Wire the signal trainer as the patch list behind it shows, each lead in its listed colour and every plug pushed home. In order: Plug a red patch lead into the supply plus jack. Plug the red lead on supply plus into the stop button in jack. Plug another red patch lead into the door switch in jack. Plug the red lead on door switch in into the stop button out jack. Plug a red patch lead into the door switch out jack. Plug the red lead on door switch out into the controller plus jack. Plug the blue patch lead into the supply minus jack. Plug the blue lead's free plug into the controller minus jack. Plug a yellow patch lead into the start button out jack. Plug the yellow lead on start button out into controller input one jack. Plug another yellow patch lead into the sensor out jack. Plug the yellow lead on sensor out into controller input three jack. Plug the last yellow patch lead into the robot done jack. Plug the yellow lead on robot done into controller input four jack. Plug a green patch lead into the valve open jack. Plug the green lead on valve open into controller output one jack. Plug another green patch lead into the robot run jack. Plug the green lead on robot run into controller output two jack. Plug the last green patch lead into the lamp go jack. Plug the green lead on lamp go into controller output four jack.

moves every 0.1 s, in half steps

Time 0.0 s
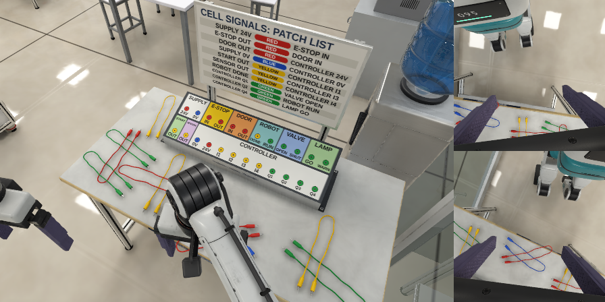C552 R489664304501600500401501516128e524626243 L402657311500600499402500518128e341626287

hold
R500496500 L500496500
R500482500e500482500 L500482500e500482500
R500466500e500464500 L500466500e500464500
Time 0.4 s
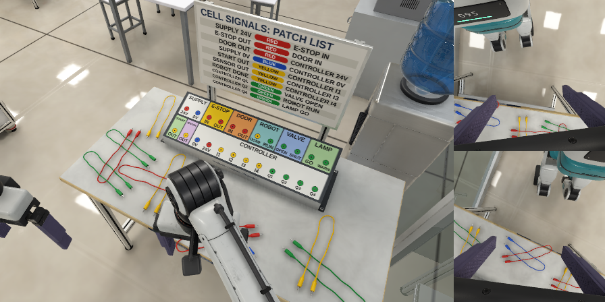C552 R489660304501600500401501516128e524624243 L402654311500600499402500518128e341625287

R500454500e498456501 L500454500e502456499
R500450500e496456502 L500450500e504458500
R500454500e498458501 L500454500e502458499
R500458500e500458500 L500460500e500460500
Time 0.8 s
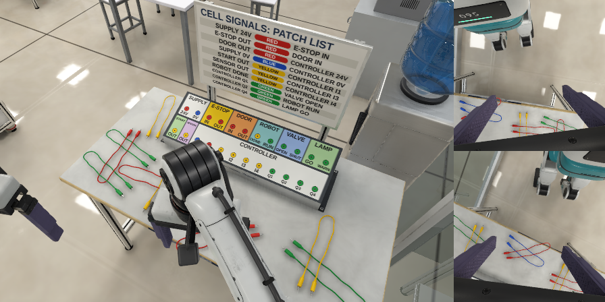C552 R489650304501600500401501516128e523614243 L402644311500600499402500518128e342615287

R500460500e500460500 L500460500e500460500
R500462500e500460500 L500460500e500460500
R500466500e504462498 L500466500e496462502
R500478500e506470499 L500480500e494470501
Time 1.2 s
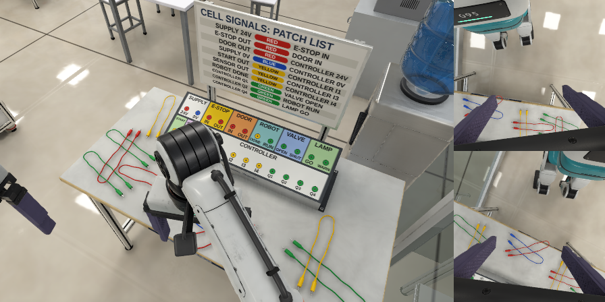C552 R489642304501600500401501516128e523605243 L402636311500600499402500518128e341606287

hold
L500500500
hold
hold
hold
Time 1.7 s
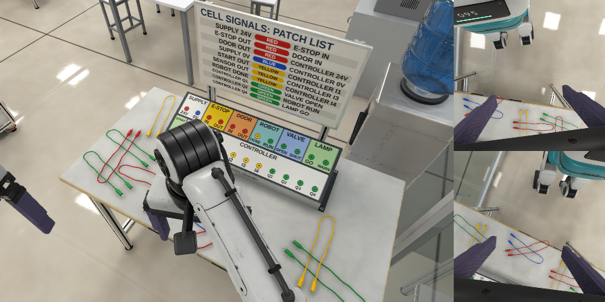C552 R489642304501600500401501516128e524604243 L402636311500600499402500518128e341604287

B502500498
R500500500 B511500492
B524500484
B536499475
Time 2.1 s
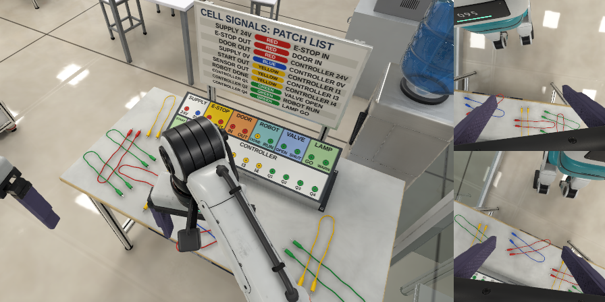C552 R492641306501600501402501518128e525604245 L405635315500600499402500521128e343604293

L503502507 B546498467
B554498462
B560498458
R503500501 B562498456
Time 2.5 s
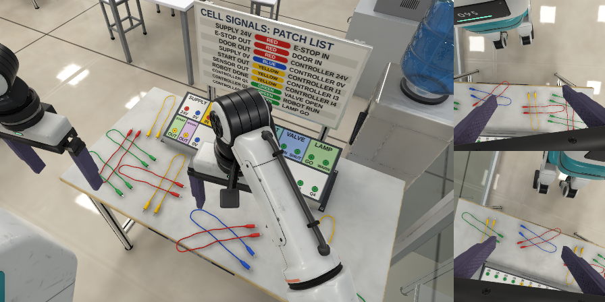C552 R507642320501600500404501529128e533604255 L421635339500600499405500532128e358604324

B561498457
B557498460
B551498464
B542498470
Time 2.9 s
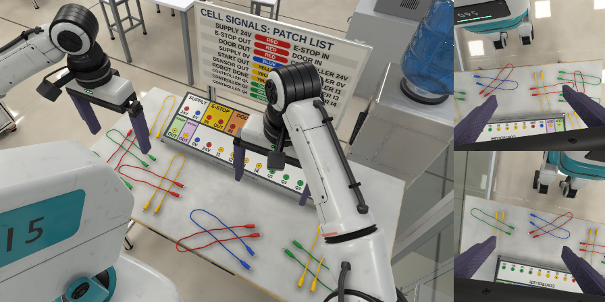C552 R526642333501600500409501541128e543604265 L443636364499600499410500543128e378604356

B531499477
R497498497 B519500486
R495498497 L496498496
hold
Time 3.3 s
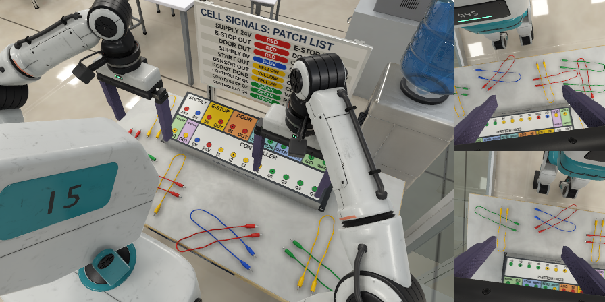C552 R533642338500600500411500545128e547604269 L452636372499600499412500548128e386604367

hold
L500500500
hold
hold
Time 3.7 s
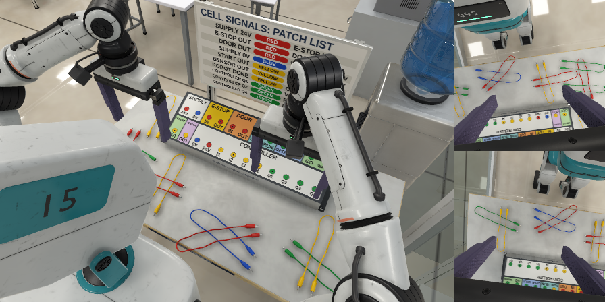C552 R532642337501600500411501545128e547604269 L451636371499600499412500547128e385604366

hold
R500500500
hold
hold
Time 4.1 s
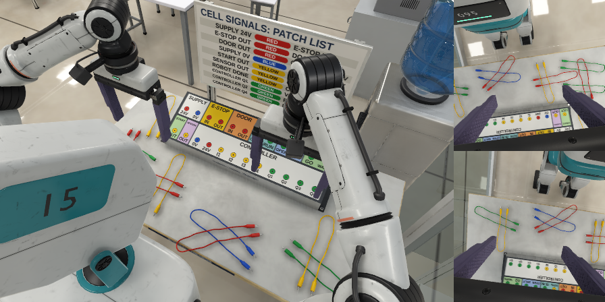C552 R532642337501600500411501545128e547604269 L451636371499600499412500547128e386604366

E503502
E520513
E544528
E561539
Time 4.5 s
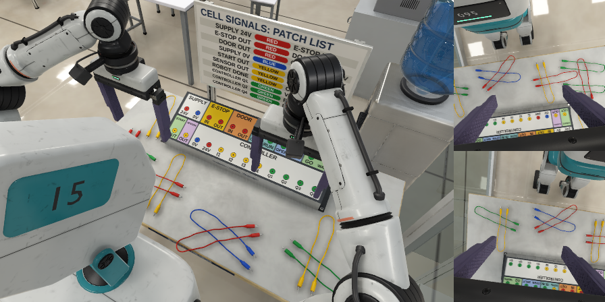C552 R532642337501600500411501545128e547604269 L451635371499600499412500547128e386604366

E558537
hold
hold
hold
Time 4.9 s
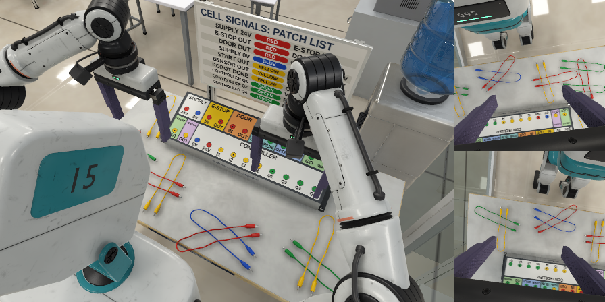C552 R532642337501600500411501545128e547604269 L451635371499600499412500547128e386604366

hold
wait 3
R502500499
R508502498502502499500
R522504496504504498500
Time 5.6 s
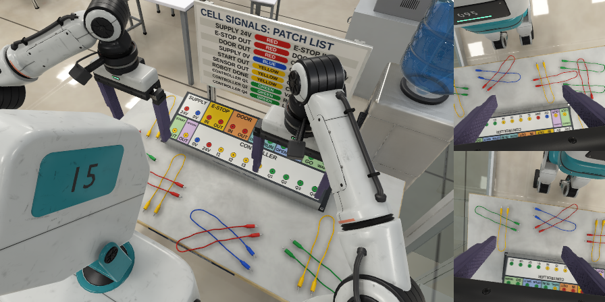C552 R533642337501600501411501546128e547604268 L451636371499600499412500547128e386604366

R542506490505504497500
R560512486509506496500
R575518481510508493500e523518451
R590526474512510492500e524524441
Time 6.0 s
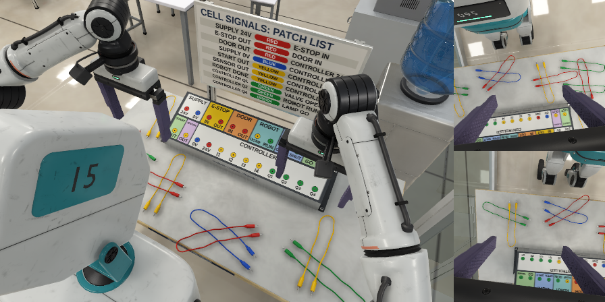C552 R548645334505600507414501551128e551608261 L451635371499600499412500547128e386604366

R598534467513510491500e530536434
R604544462513508491500e533548432
R605556459512506492500e533556432
R600568459512504492500e533566432
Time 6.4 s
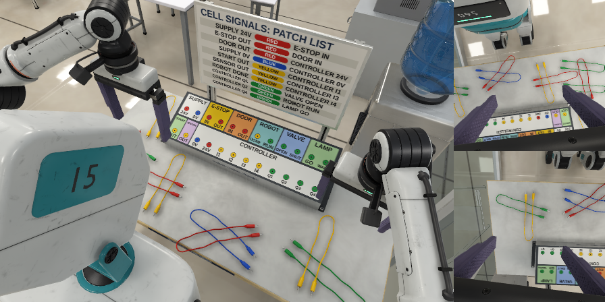C552 R571656325511598517417500556128e559618246 L451635371499600499412500547128e386604366

R591580464512500492500e533578435
R577590471512496492500e529588441
R560596482512492492500e524594450
R544600494512488492500e521596461
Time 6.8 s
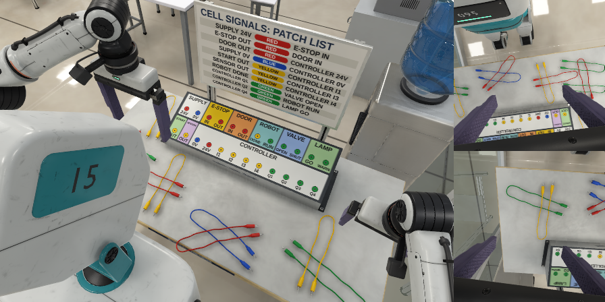C552 R587677320516595527414499552128e565637233 L451636371499600499412500547128e386605366

R524600508512484492500e519604471
R505596524513480494500e515600486
R489588537514476493500e511600495
R477576545514476493500e507594501
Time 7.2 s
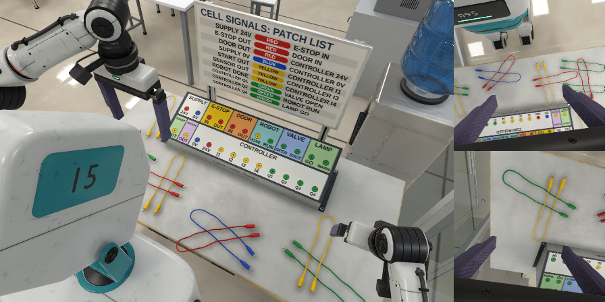C552 R587697326515591539407499537128e569660229 L451635371499600499412500547128e386605366

R466560553517476494500e504584512
R459548556517476494500e501576515
R459538552515478495500e499566521
R460524546513480496500e498556519
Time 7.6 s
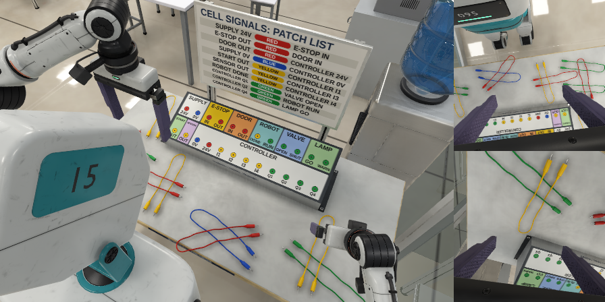C552 R578707338511585552402500520128e569677231 L451635371499600499412500547128e386604366

R465516537511484495500e497542517
R473510527507490496500e498530514
R484504517506494499500
R493502508
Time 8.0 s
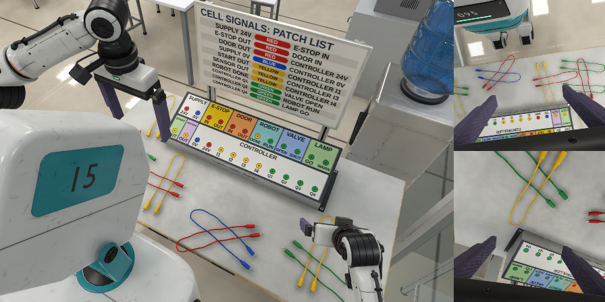C552 R573709343509582557401502513128e569684234 L451636371499600499412500547128e386604366

hold
hold
L499530507501504497460
L498562514502510495460
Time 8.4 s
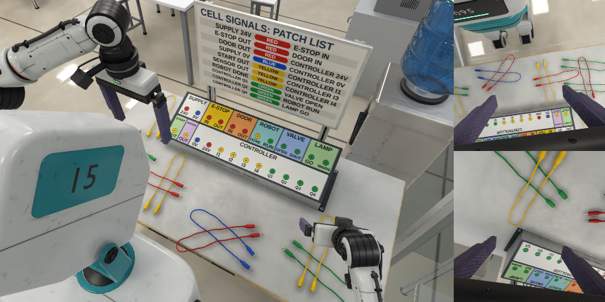C552 R572709343509582557401502513128e569684234 L451640372501600499413501549126e384605368

R500500500 L495588522503522487460
L498602523505534479460e430558539
L498602523507544474460e421568535
L497596526509548473460e422578532
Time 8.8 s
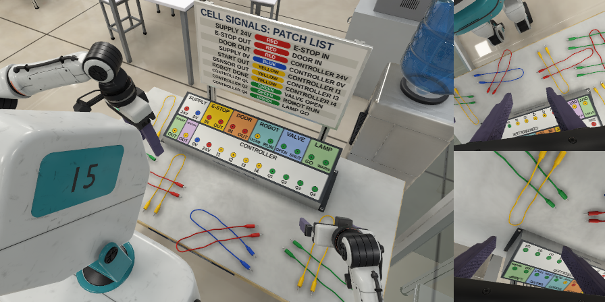C552 R572709343508582557401501513128e569684234 L451662377517599502431510572056e370618376

L498594528511548472460e423586525
L498596528508548471475e425590515
L497594526508548471500e427592505
L495592525509548473500e430586494
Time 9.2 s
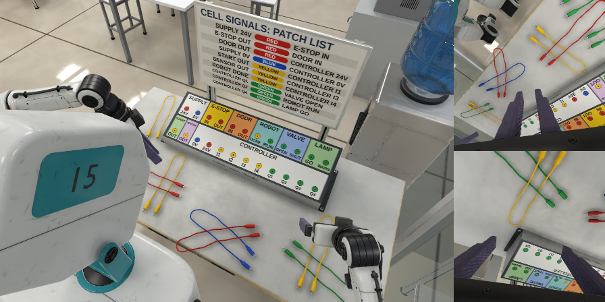C552 R572709343509582557401501513128e569684234 L450683384538593498465516592023e354638379

L495594525509548473500
L495598527511550472500
L496598524510550471500
L498596519508548471500
